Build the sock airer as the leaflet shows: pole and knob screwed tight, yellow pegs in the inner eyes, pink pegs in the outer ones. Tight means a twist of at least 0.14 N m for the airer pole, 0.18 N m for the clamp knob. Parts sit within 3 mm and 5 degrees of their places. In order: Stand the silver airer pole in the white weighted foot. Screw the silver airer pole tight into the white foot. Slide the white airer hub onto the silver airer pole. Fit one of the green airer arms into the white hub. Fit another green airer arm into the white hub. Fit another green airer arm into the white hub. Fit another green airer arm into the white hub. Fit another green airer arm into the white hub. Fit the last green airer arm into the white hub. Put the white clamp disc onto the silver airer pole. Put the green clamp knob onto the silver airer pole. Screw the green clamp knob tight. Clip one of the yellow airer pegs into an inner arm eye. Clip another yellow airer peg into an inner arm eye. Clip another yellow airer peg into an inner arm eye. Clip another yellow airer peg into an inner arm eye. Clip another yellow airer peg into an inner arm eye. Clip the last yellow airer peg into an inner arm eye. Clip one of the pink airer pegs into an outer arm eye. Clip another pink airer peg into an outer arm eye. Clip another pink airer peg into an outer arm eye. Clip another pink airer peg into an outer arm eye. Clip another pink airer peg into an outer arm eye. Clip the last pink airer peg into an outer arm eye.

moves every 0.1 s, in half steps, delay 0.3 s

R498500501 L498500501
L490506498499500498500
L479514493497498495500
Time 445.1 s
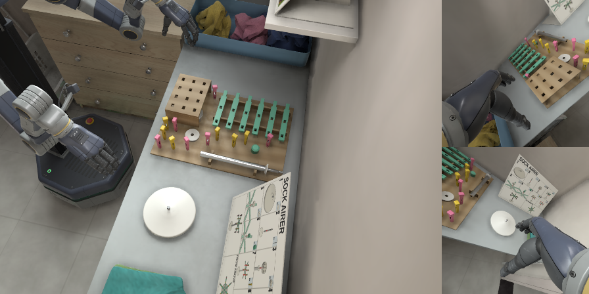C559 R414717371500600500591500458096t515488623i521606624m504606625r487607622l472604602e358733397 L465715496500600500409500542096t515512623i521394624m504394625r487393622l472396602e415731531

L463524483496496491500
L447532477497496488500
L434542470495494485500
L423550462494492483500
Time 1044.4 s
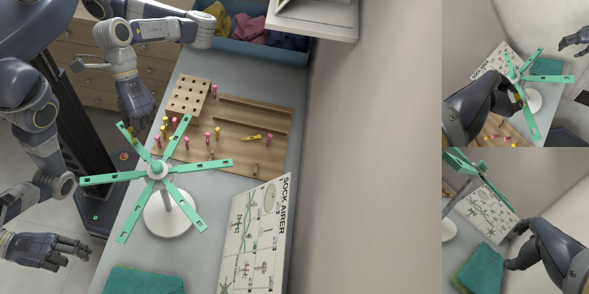C559 R414710298556581483582443500070t515504625i524589626m506589625r490540566l479539560e378733358 L445682372480597483436500577007t516469624i515438625m506455565r490457557l479459553e487668452

L499512502t499494499
L499512502
L499514502
L499514502
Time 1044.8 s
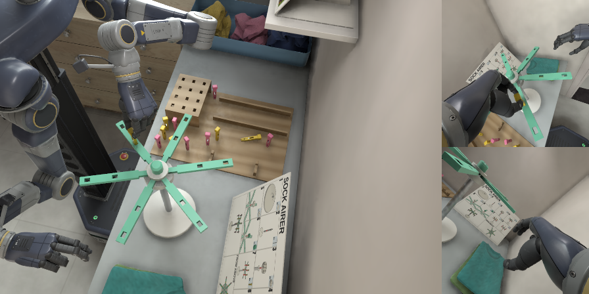C559 R414710298556581483582443500070t515504625i524589626m506589625r490540566l479539560e378733358 L445683372479597485441500581007t516469624i515438625m506455565r490457557l479459553e487670453

L499514502
L498514501
L498514501
L499514502
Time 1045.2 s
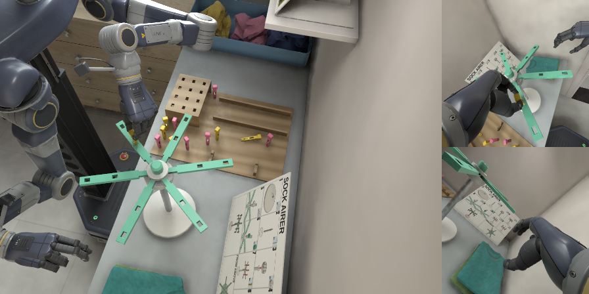C559 R414710298556581483582443500070t515504625i524589626m506589625r490540566l479539560e378733358 L445686372479597485441500581007t515469624i515438625m506455565r490457557l479459553e487672454

L499514502
L498514501
L500514500
L499514502
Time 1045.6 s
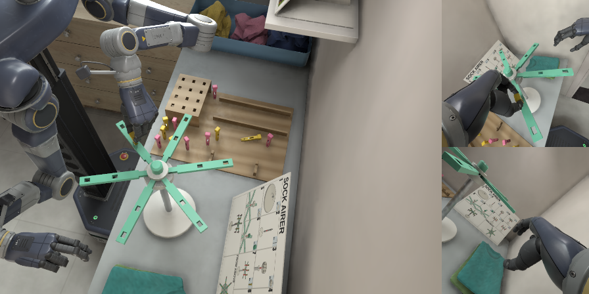C559 R414710298556581483582443500070t515504625i524589626m506589625r490540566l479539560e378733358 L445688372479597485441500581007t515469624i515438625m506455565r490457557l479459553e487674455

L499514502
L501512502
L501512502
L499514502
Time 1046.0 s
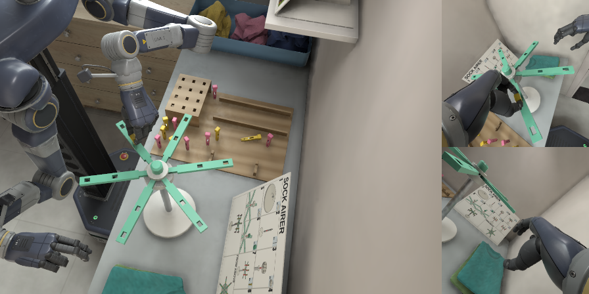C559 R414710298556581483582443500070t515504625i524589626m506589625r490540566l479539560e378733358 L445691372479597485441500581007t515469624i515438625m506455565r490457557l479459553e486675455

L499514502e502502506
L499512502
L498510501
L498508501
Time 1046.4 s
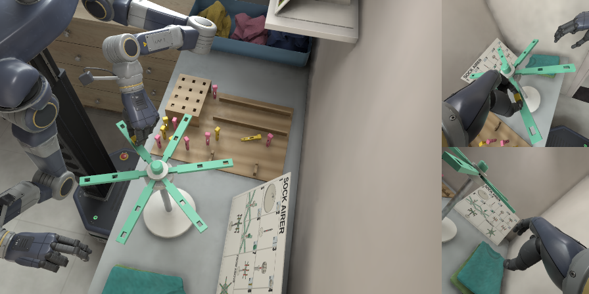C559 R414710298556581483582443500070t515504625i524589626m506589625r490540566l479539560e378733358 L445693372479597485441500581007t515469624i515438625m506455565r490457557l479459553e486677456

L497508503
L499502502
hold
L498502501
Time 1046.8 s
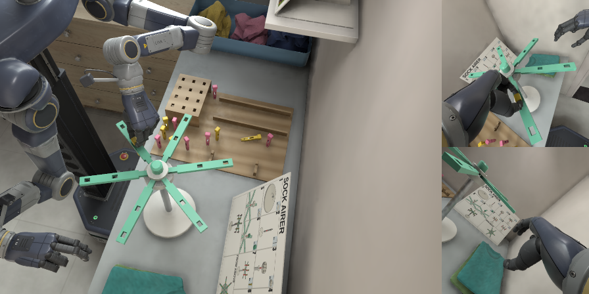C559 R414710298556581483582443500070t515504625i524589626m506589625r490540566l479539560e378733358 L445694372479597485441500581007t515469624i515438625m506455565r490457557l479459553e486677457

hold
hold
hold
Lt500497499i500503499
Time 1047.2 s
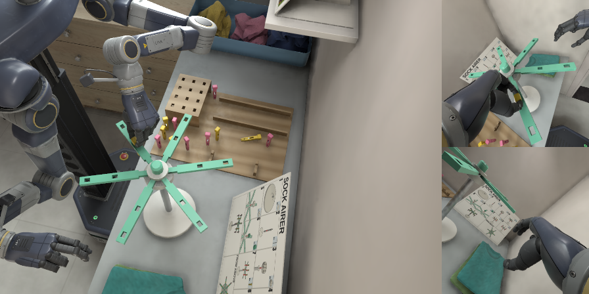C559 R414710298556581483582443500070t515504625i524589626m506589625r490540566l479539560e378733358 L445694372479597485441500581007t515469624i515438625m506455565r490457557l479459553e486677456

Lt500499500i500500501
Lt500502500i500498500
Lt500503500i500498500
Lt500504500i500497499
Lt500506500i500495500m500501502r500501502l500501502
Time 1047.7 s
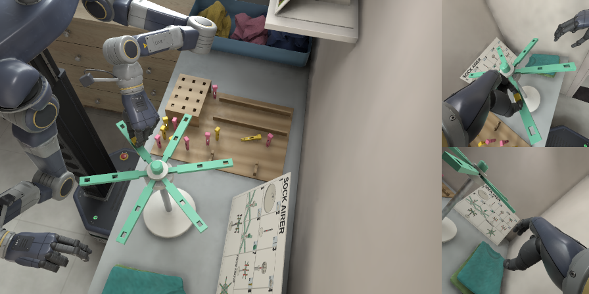C559 R414710298556581483582443500070t515504625i524589626m506589625r490540566l479539560e378733358 L445694372479597485441500581008t515469624i515437626m506455565r490457557l479459553e486677456

Lt500506500m500501505r500501505l500501504
Lt500505500i500497500m500500506r500502506l500501505
Li500498500m500500506r500501505l500501504
Lm500500504r500501504l500501503
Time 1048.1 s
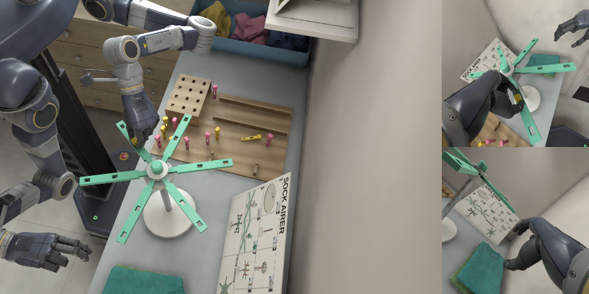C559 R414710298556581483582443500070t515504625i524589626m506589625r490540566l479539560e378733358 L445694372479597485441500581015t515474624i515433625m506456566r490458558l479460554e486677456

Lt500499500l500500502
Lm500500502
hold
Lt500499500
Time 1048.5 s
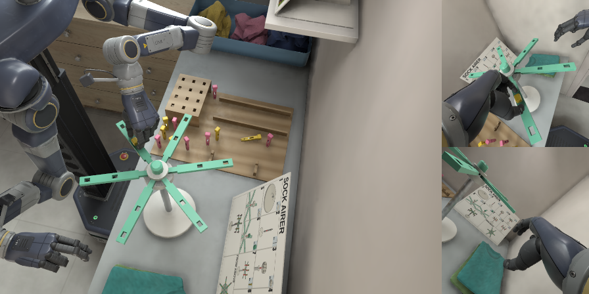C559 R414710298556581483582443500070t515504625i524589626m506589625r490540566l479539560e378733358 L445694372479597485441500581020t515478624i515430625m506456573r490460565l479461559e486677456

hold
L501494504r500500501
L504482507
L511468518500494500500
L522458533500490500500
L535458550500484500500
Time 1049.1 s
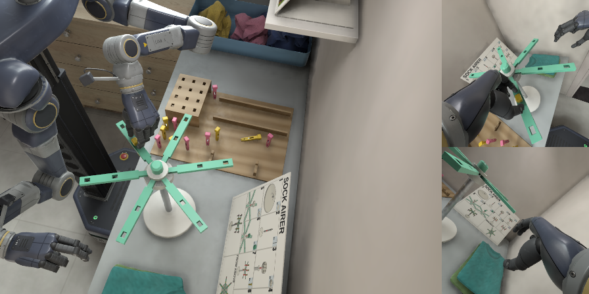C559 R414710298556581483582443500070t515504625i524589626m506589625r490540566l479539560e378733358 L445693372479597485441500581018t515476624i515430625m507456574r490460566l479461560e487677456

R499500502 L548472565500478500500e512488557
L557488573500476500500
L562500578500476500500
L564512577500480500500
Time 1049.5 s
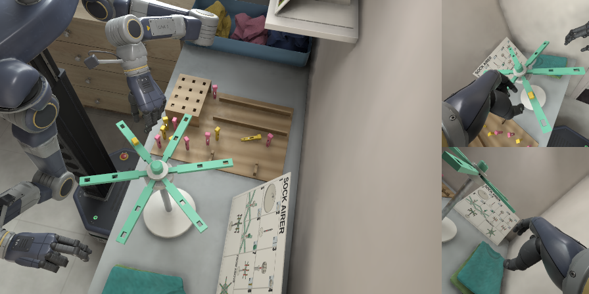C559 R414710298556581483582443500070t515504625i524589626m506589625r490540566l479539560e378733358 L451684380481597482433500575018t515476624i515430625m507456574r490460566l479461560e488673460

L563524573500486500500e486536596
L562536569502490499500
L561544568
L560552564500498500500
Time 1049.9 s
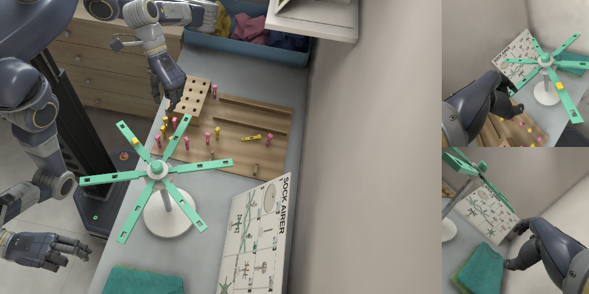C559 R414710298556581483582443500070t515504625i524589626m506589625r490540566l479539560e378733358 L465684397484596479422501563018t515476624i515430625m507456574r490460566l479461560e489676478

L559556558e443560583
L554562551
L552572541
L548580530
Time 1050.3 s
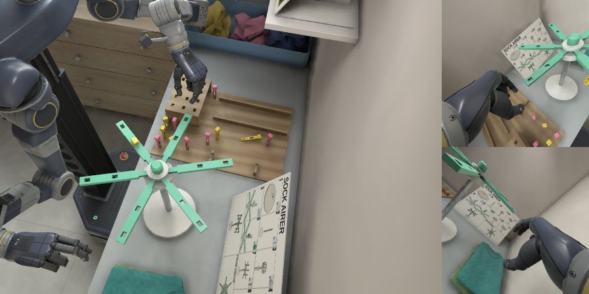C559 R414710298556581483582443500070t515504625i524589626m506589625r490540566l479539560e378733357 L479694411484596478420500560018t515476624i515430625m507456574r490460566l479461560e481689499

L545586520e443548527
L542590515
L537592514
L532594511e452538506
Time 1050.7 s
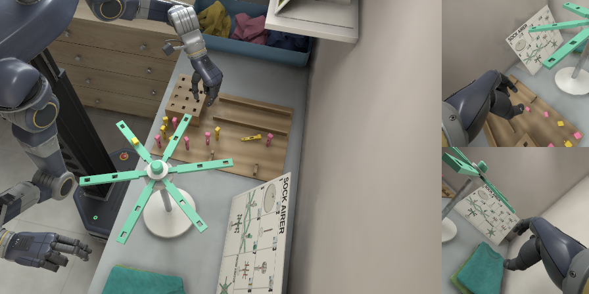C559 R414710298556581483582443500070t515504625i524589626m506589625r490540566l479539560e378733357 L491710419484596479420500560018t515476624i515430625m507456574r490460566l479461560e467702511

L530596510
L524592510
L517584508
L510568505e472518498
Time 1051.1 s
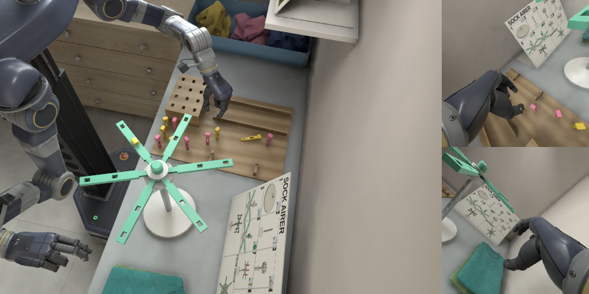C559 R414710298556581483582443500070t515504625i524589626m506589625r490540566l479539560e378733357 L499730422484596479420500560018t515476624i515430625m507456574r490460566l479461560e456711514

L505550503
L503532503
hold
hold
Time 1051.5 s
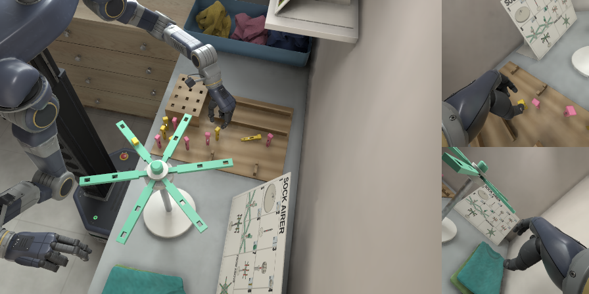C559 R414710298556581483582443500070t515504625i524589626m506589625r490540566l479539560e378733357 L502746423484596479420500560018t515476624i515430625m507456574r490460566l479461560e448717513

hold
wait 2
L498502499
hold
hold
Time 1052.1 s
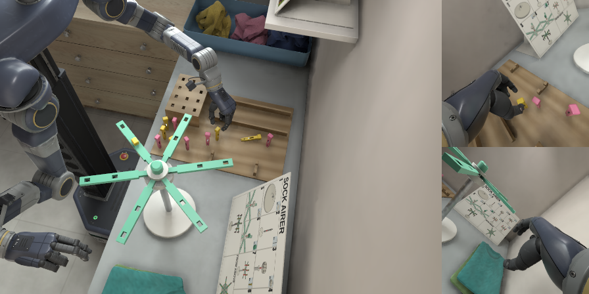C559 R414710298556581483582443500070t515504625i524589626m506589625r490540566l479539560e378733357 L503749423484596479420500560018t515476624i515430625m507456574r490460566l479461560e446718513

L500502500
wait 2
L499508502500498500500
L499512502502496499500
L499516502
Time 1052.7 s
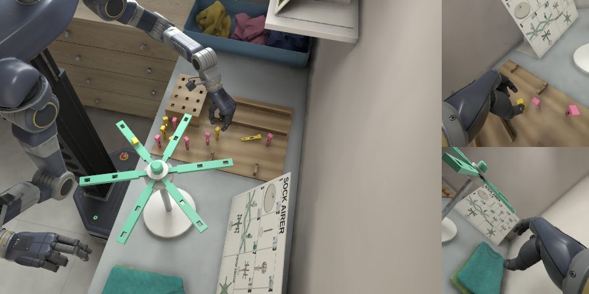C559 R414710298556581483582443500070t515504625i524589626m506589625r490540566l479539560e378733357 L503749423484596479420500560018t515476624i515430625m507456574r490460566l479461560e446718512

L499520502
L501522502
L502524501
L501520502
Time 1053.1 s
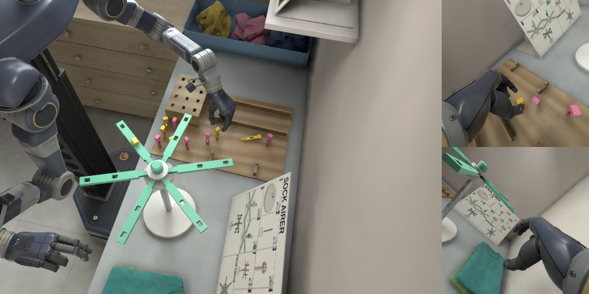C559 R414710298556581483582443500070t515504625i524589626m506589625r490540566l479539560e378733357 L503751423485597479419500559018t515476624i515430625m507456574r490460566l479461560e445719512

L498514501
hold
hold
L500504500
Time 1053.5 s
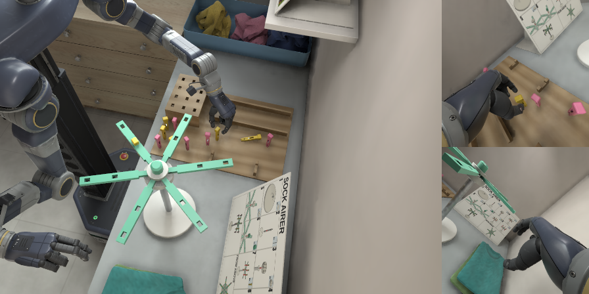C559 R414710298556581483582443500070t515504625i524589626m506589625r490540566l479539560e378733357 L503755423485597479419500559018t515476624i515430625m507456574r490460566l479461560e444720511

hold
Lt500496500i500503500
Lt500495500i500504500
Li500504500
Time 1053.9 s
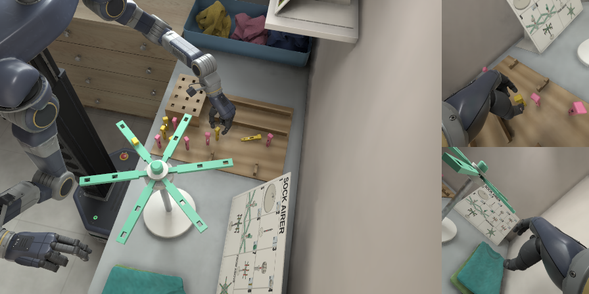C559 R414710298556581483582443500070t515504625i524589626m506589625r490540566l479539560e378733357 L503756423485597479419500558018t515476624i515430625m507456574r490460566l479461560e443720511

Lt500496500i500504500
Lt500496500i500504500
Li500505500
Lt499496500i500505500
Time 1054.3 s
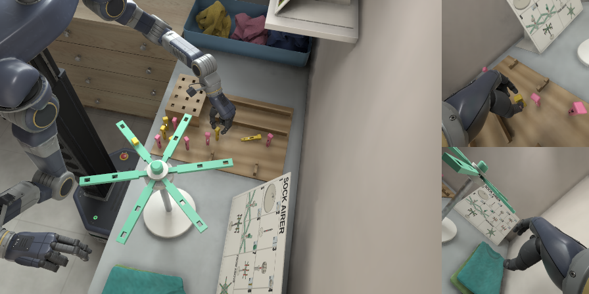C559 R414710298556581483582443500070t515504625i524589626m506589625r490540566l479539560e378733357 L503756423485597479419500558012t515472624i515434625m507456574r490460566l479461560e443720511

Lt499496500i500505500
Lt500496500i501505500
Lt501498499i501503499r500500499
Lt501494498i501507498m500500497r500500497l500500498
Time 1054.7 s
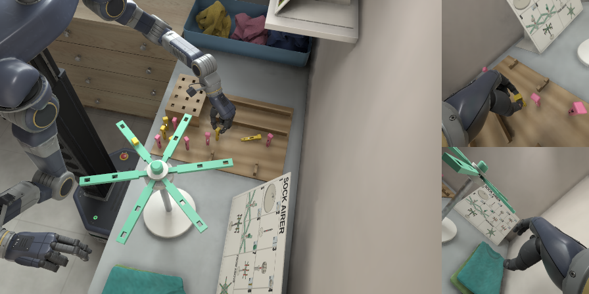C559 R414710298556581483582443500070t515504625i524589626m506589625r490540566l479539560e378733357 L503756423485597479419500558005t515468624i515439626m507456574r490460566l479461560e443720511

Lt501493497i501507497
Lt501492498i501507498m500500497r500500497l501500497
Lm500500497r500500497
Lm500500497l501500498
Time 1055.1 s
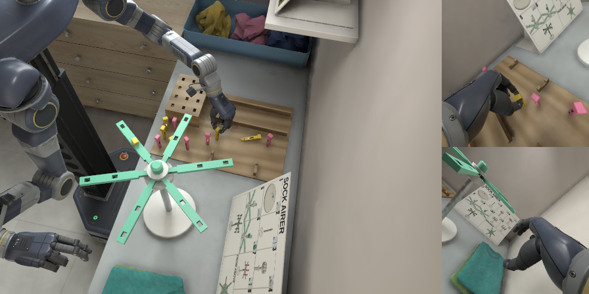C559 R414710298556581483582443500070t515504625i524589626m506589625r490540566l479539560e378733357 L503756423485597479419500558004t515467624i516441626m507456573r490460564l479461559e443720511

Lm500500497r500500497l500500498
hold
Li501508498m500500497r500499497l500500498
L498496501
L498490501
L498482501m500499498r500499499l500499499
